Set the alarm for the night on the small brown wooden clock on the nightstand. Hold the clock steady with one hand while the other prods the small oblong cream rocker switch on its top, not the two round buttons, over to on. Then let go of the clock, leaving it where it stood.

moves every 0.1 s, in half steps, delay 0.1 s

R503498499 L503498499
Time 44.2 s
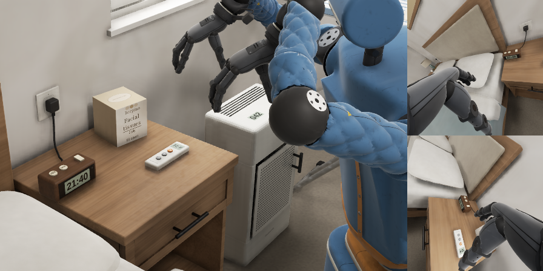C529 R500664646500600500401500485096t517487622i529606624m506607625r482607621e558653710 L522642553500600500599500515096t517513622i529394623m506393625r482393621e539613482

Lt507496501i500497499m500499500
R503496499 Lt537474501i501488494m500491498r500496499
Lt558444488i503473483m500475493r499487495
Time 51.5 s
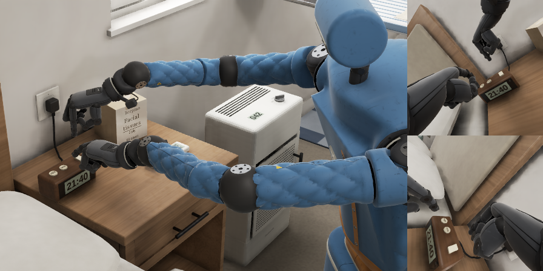C529 R419709632467594495407467485000t524544581i524548624m506544575r487540567e522684682 L435718596457588521579547462000t535422594i530390621m506460565r487462560e521674515

R504532498e488536507 L503532499e482542491
R503530499e488536507 L503530499e481542490
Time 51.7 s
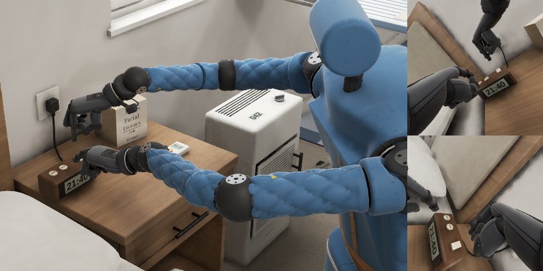C529 R419713632467594495407467486000t524544581i524548624m506544575r487540567e521688684 L435722596457588521579547462000t535422594i530390621m506460565r487462560e519679513

R503522499e487536508 L506522499e480538487
R504506498499500502500e488526507 L504508498501500503500e482528488
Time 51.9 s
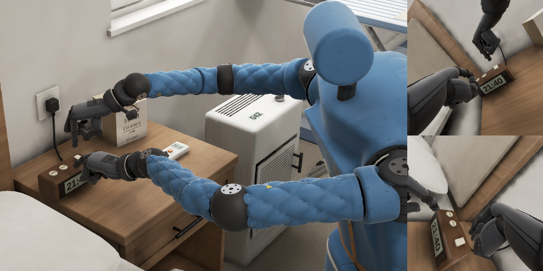C529 R419717632467594495407467486000t524544581i524548624m506544575r487540567e520692685 L435726596457588521580547462000t535422594i530390621m506460565r487462560e517683511

R504494501 L504496498
R504490501
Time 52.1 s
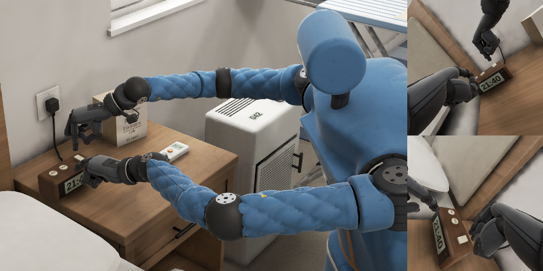C529 R419717632467594495407466486000t524544581i524548624m506544575r487540567e519693686 L435726596456588521579548462000t535422594i530390621m506460565r487462560e516684509

hold
R501502498
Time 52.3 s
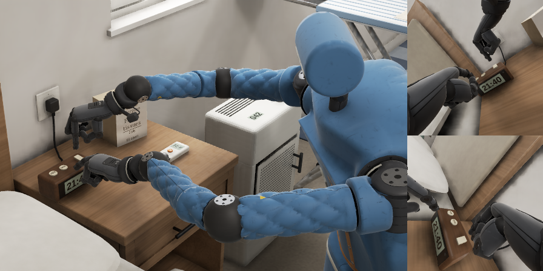C529 R420716632466594495407466486000t524544581i524548624m506544575r487540567e520693686 L435725596456587521579549462000t535422594i530390621m506460565r487462560e516684510

hold
R501500498 L492500504
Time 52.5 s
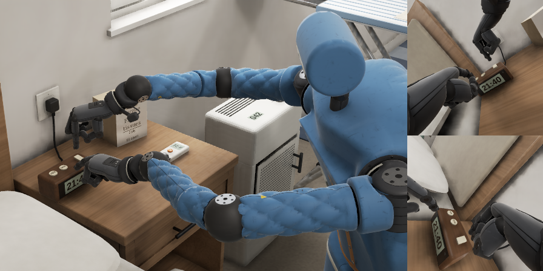C529 R420717632467594495407466486000t524544581i524548624m506544575r487540567e520693686 L435726596456588521579548462000t535422594i530390621m506460565r487462560e516684510

R502502501 L472502517
R501504503 L462508525
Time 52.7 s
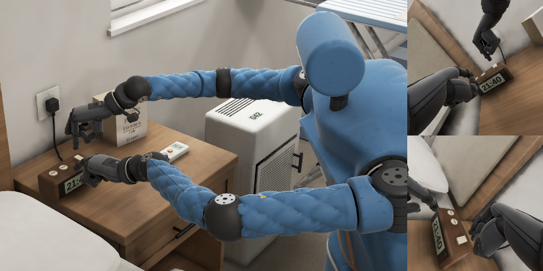C529 R419717632467594495407466486000t524544581i524548624m506544575r487540567e520693686 L433726597457588521579548462000t535422594i530390621m506460565r487462560e516684514

R501504503 L468514520
R501502498 L479514510500500500500
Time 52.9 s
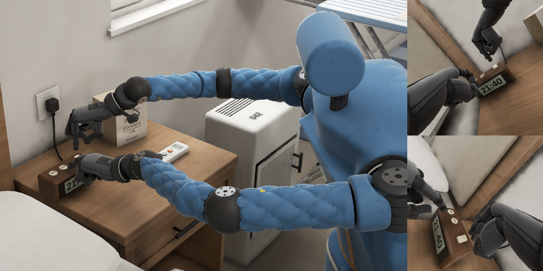C529 R419718632467594495407466486000t524544581i524548624m506544575r487540567e520693686 L429728600457588521579548462000t535422594i530390621m506460565r487462560e517684521

R501500498 L491506503
hold
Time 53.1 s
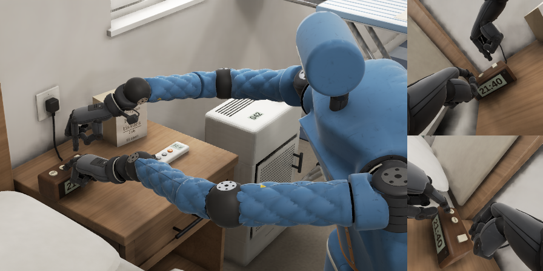C529 R419718632467594495407466486000t524544581i524548624m506544575r487540567e520694686 L426730601457588521579548462000t535422594i530390621m506460565r487462560e517684523

hold
hold
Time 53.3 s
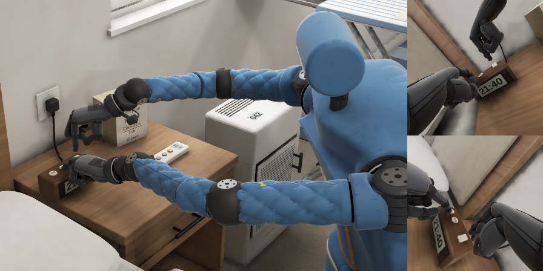C529 R419718632467594495407466486000t524544581i524548624m506544575r487540567e520694686 L426730601457588521579548462000t535422594i530390621m506460565r487462560e517684524

L507504497
L507510497
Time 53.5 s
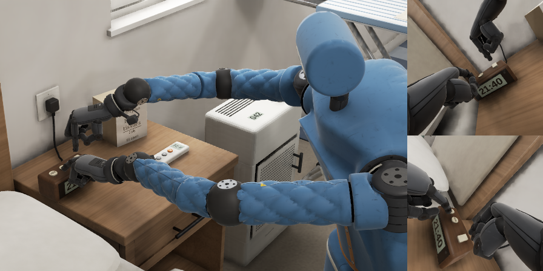C529 R419718632467594495407466486000t524544581i524548624m506544575r487540567e520694686 L427730601457588521579548462000t535422594i530390621m506460565r487462560e517685523

L504512498
L504512501
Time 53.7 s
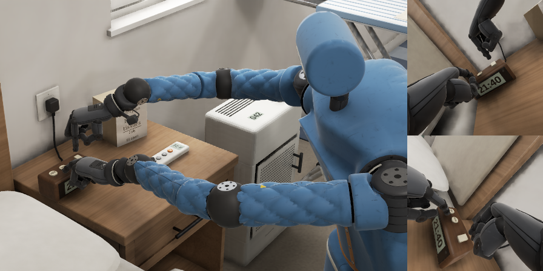C529 R419718632467594495407466486000t524544581i524548624m506544575r487540567e520694686 L427732601457588521579548462000t535422594i530390621m506460565r487462560e517686524

L506512499
L504510498
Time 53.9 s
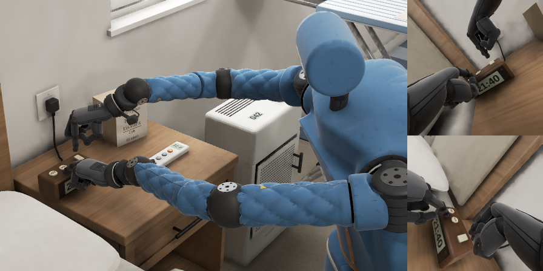C529 R419718632467594495407466486000t524544581i524548624m506544575r487540567e520694686 L427733601457588521579548462000t535422594i530388620m506460565r487462560e518687524

L502510497
L504508498498500499500
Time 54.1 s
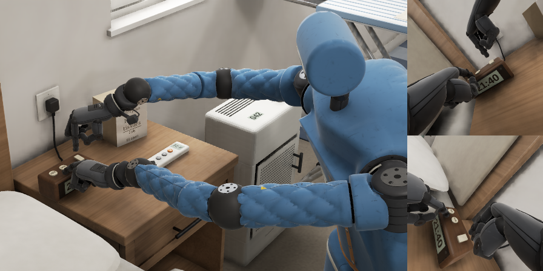C529 R419718632467594495407466486000t524544581i524548624m506544575r487540567e520694686 L427734601456587521579549462000t535422594i530386619m506460565r487462560e518688524

Li500505502
hold
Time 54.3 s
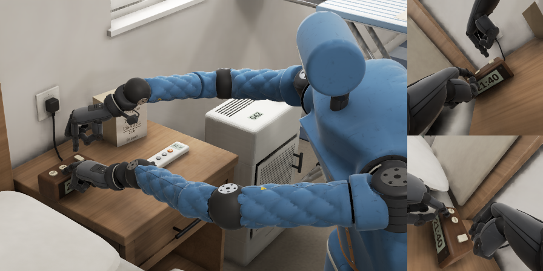C529 R419718632467594495407466486000t524544581i524548624m506544575r487540567e520694686 L427734601456587521578549462000t535422594i530386619m506460565r487462560e518688524

L505504496i499506502
Li499507503
Li499508503
R503500499 Li499509503
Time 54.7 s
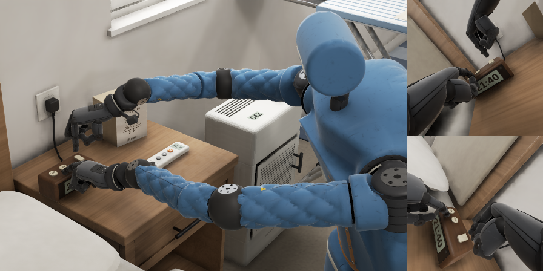C529 R419718632467594495407466486000t524544581i524548624m506544575r487540567e520694686 L427734601456587521578549462000t535422594i530386619m506460565r487462560e518688524

R504504501 L504506498i499510503
R503508502
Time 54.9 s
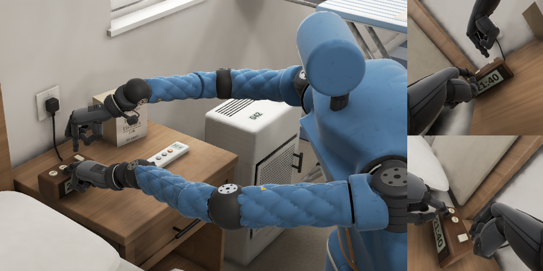C529 R419719633467594495407466486000t524544581i524548624m506544575r487540567e520694686 L426734601456587521578549462000t535422594i530387619m506460565r487462560e518688525

R502508501
R502508501
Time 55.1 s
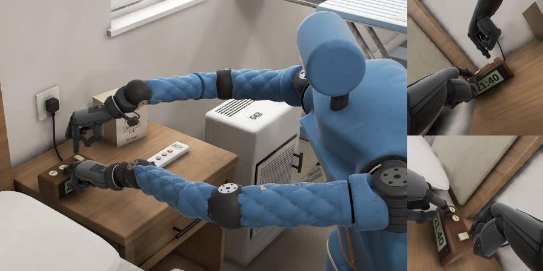C529 R419721633467594495407466486000t524544581i524548624m506544575r487540567e520694686 L426734601456587521578549462000t535422594i530387619m506460565r487462560e518688525

R501508498 Li499509504
R501508498
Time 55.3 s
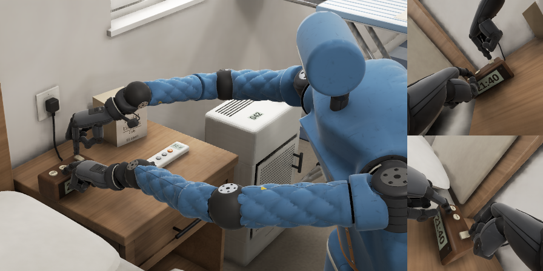C529 R419722633467594495407466486000t524544581i524548624m506544575r487540567e520695686 L426734601456587521578549462000t535422594i530387619m506460565r487462560e518688525

R503508499 Li499510504
R503510499 L505506496i499512504
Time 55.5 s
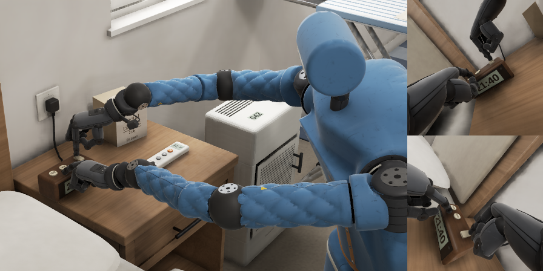C529 R419722633466594495407466486000t524544581i524548624m506544575r487540567e521695686 L426734601456587521578549462000t535422594i530387620m506460565r487462560e518688525

R503512499
R501498498i500498499 Li499512504
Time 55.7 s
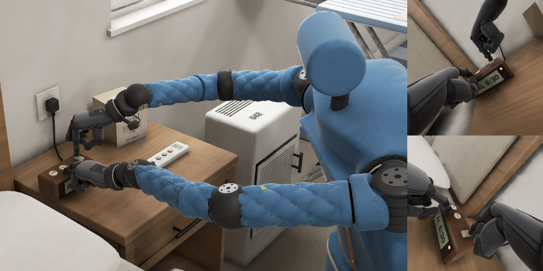C529 R419722633466594494407465486000t524544581i524548624m506544575r487540567e521695686 L426733601456587521578549462000t535422594i530388620m506460565r487462560e518688525

Li499513504
hold
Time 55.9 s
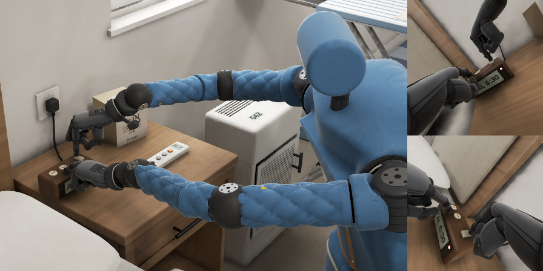C529 R419722633466594495407466486000t524544581i524548624m506544575r487540567e521695686 L426733601456587522578549462000t535422594i530388620m506460565r487462560e518688525

Ri500497499
Ri500498499 Li499513504
Ri500497499 Li499514505
R503496499
R503486499
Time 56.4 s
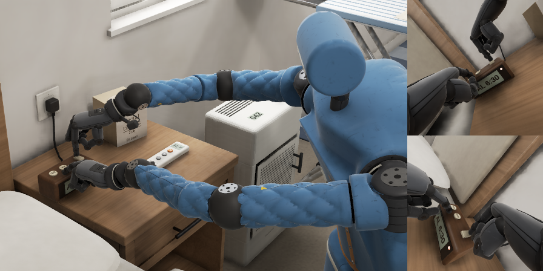C529 R419722633467594495407466486000t524544581i523547624m506544575r487540567e520695686 L426733601455587522578550462000t535422594i530389620m506460565r487462560e518688525

R501474498 L508508496
R500466500i500501500 L508506496i499513504
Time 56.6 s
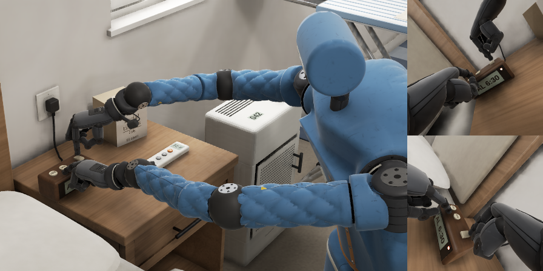C529 R419720633467594495407466486000t524544581i523545623m506544575r487540567e520694686 L426733601455587522578550462000t535422594i530389621m506460565r487462560e518688524

R501468498i500501500 Li499514504
R503478499i500502501
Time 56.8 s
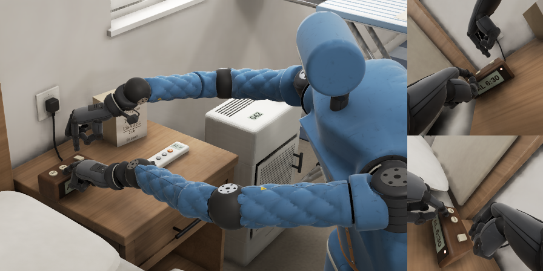C529 R419717633467594495407466486000t524544581i523546623m506544575r487540567e520693686 L426733601456587522578549462000t535422594i530389621m506460565r487462560e518688524

Ri500499500 Li499513504
Ri500499500
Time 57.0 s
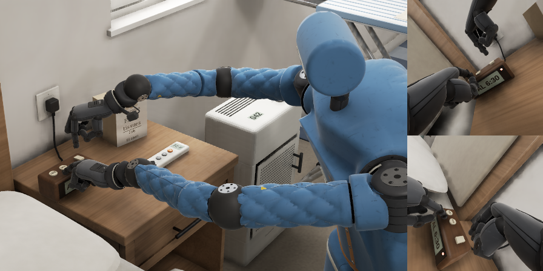C529 R419716633467594495407466486000t524544581i523547624m506544575r487540567e520693686 L426733601456587521578549462000t535422594i530390621m506460565r487462560e518687524

R501498498i500499500 L505506496i499513503
hold
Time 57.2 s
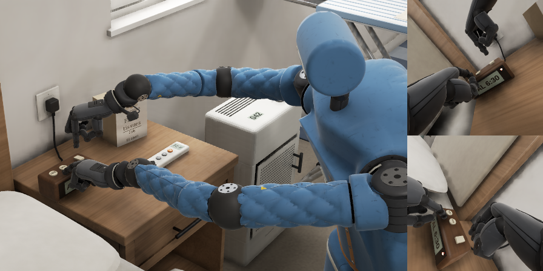C529 R419716633467594495407466486000t524544581i523547624m506544575r487540567e520693686 L426733601456587521578549462000t535422594i530390621m506460565r487462560e518687524

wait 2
L508506496
hold
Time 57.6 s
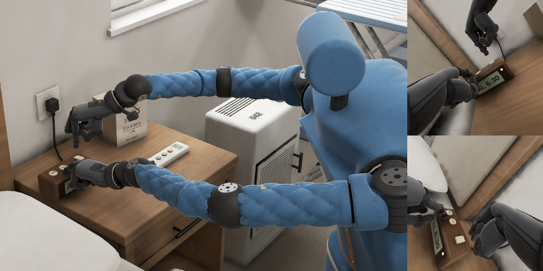C529 R419716633467594495407466486000t524543581i523547624m506544575r487540567e520693686 L426733601456587521578549462000t535422594i529391621m506460565r487462560e518687524

R501498498
L505506496
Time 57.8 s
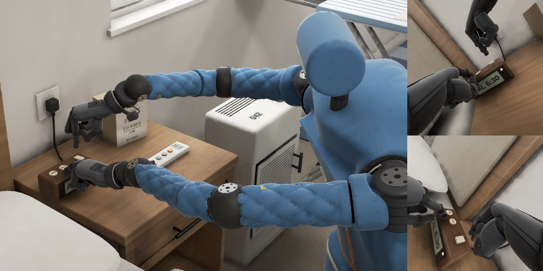C529 R419716633467594495407466486000t524543581i523547624m506544575r487540567e520693686 L426733601456587521578549462000t535422594i529391621m506460565r487462560e518687524

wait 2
R506478499 L508490496
R510458499 L511474495
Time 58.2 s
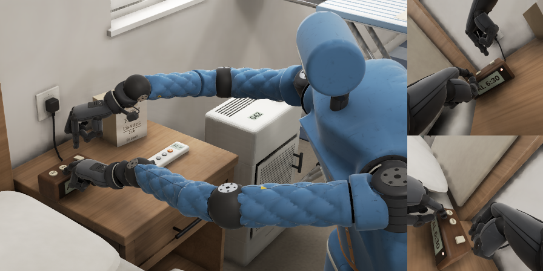C529 R419716633467594495407466486000t524543581i523547624m506544575r487540567e520692687 L426733601456587521578549462000t535422594i529392621m506460565r487462560e518687524

R521442502 L517452492
R529436503 L527436489i500498500
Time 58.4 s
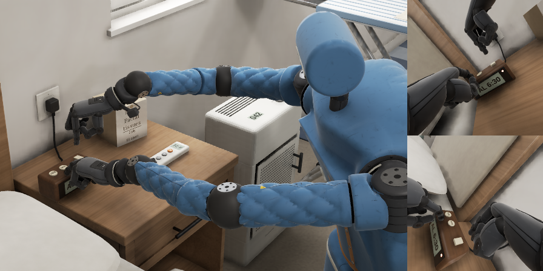C529 R421711633467594495407466486000t524543581i523547624m506544575r487540567e520690688 L427729601456588521579548462000t535422594i528401623m506460565r487462560e517684521

R539438502 L539428480i501491498
R546442504 L548432474i501490497
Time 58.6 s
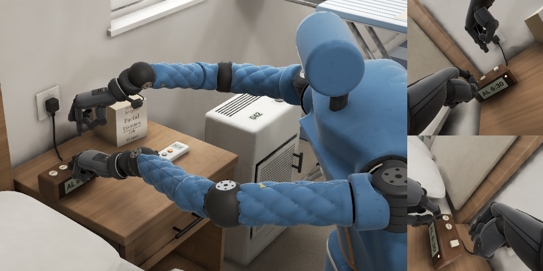C529 R424704633466594495407466486000t524543581i523547624m506544575r487540567e521687690 L431722600456588521579548462000t535422594i529400623m506460565r487462560e515679514

R547452505 L554444473i501493498
R547460505 L553456475
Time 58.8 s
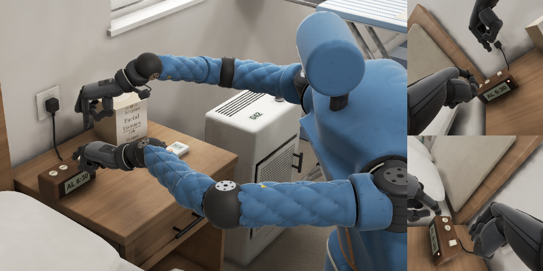C529 R429698634466594495407466486000t524543581i523547624m506544575r487540567e523685693 L436715597456588521579548462000t535422594i529393621m506460565r487462560e515675507

R538470504 L545468479
R528478501 L532478485i500499500
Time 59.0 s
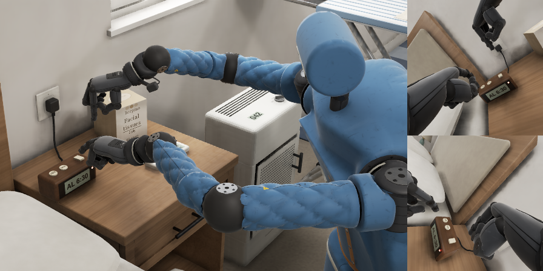C529 R434694635466594495407466486000t524543581i523547624m506544575r487540567e525683695 L442711594456588521579548462000t535422594i529391621m506460565r487462560e515673502

R516488501 L517488492
hold
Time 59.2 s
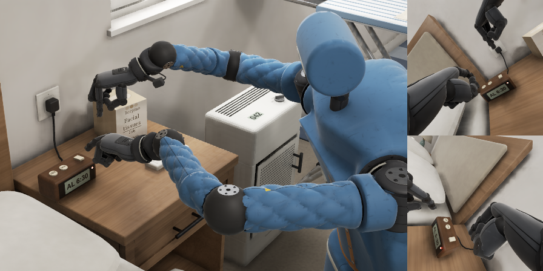C529 R437693635466594495407466486000t524543581i523547624m506544575r487540567e526683695 L444709593457588521579548462000t535422594i530390621m506460565r487462560e515673501

hold
hold
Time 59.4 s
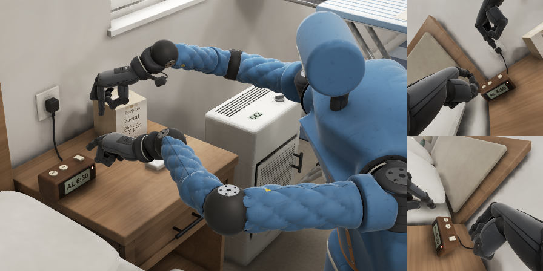C529 R437692635467594495407466486000t524543581i523547624m506544575r487540567e526683696 L445709593457588520579548462000t535422594i530390621m506460565r487462560e515673501

hold
hold
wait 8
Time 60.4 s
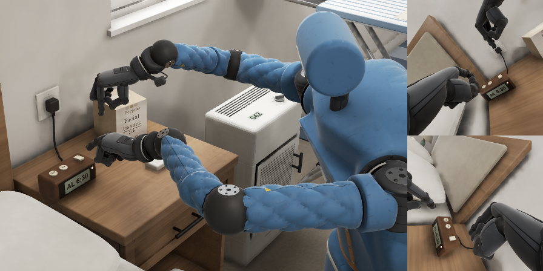C529 R437693635467594495407466486000t524543581i523547624m506544575r487540567e526683695 L445709593457588520579548462000t535422594i530390621m506460565r487462560e515673501

hold
hold
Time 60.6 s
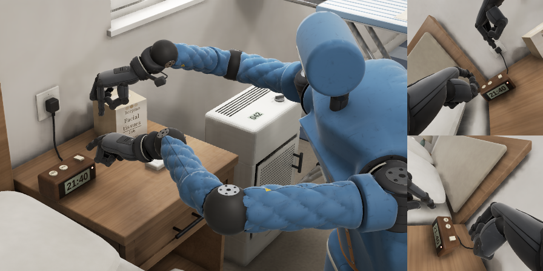C529 R437693635467594495407466486000t524543581i523547624m506544575r487540567e526683695 L445709593457588520579548462000t535422594i530390621m506460565r487462560e515673501

hold
hold
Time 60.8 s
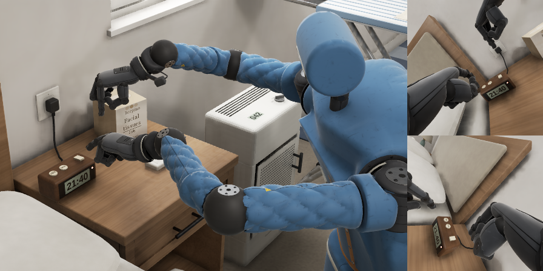C529 R437693635467594495407466486000t524543581i523547624m506544575r487540567e526683695 L445709593457588520579548462000t535422594i530390621m506460565r487462560e515673501

done
